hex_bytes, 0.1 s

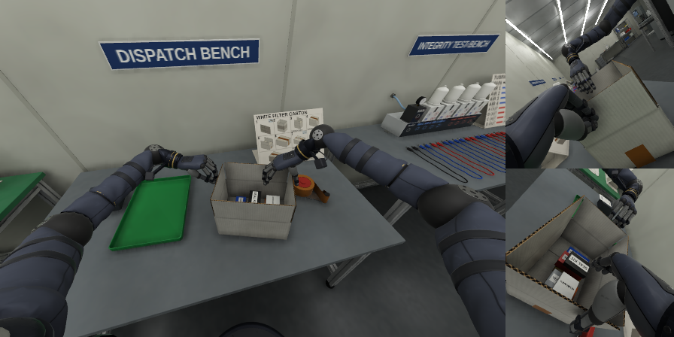R 107 461 446, 0 100 0, -100 0 8, 96, tips 15 -12 123, 21 105 124, 4 106 125, -12 106 121, -28 104 102. L -155 462 458, 57 82 -5, -82 57 6, 0, tips 15 -41 124, 22 -51 126, 4 -50 125, -12 -51 122, -28 -53 109. Base. Head 7 41. Camera 1411, 0 66 75, 100 0 0

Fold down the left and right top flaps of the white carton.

80087781080080080000080080080080080080080080080080080080080080080080279B872800800800FFF800800800800800800800800800800800800800800800800800800800800
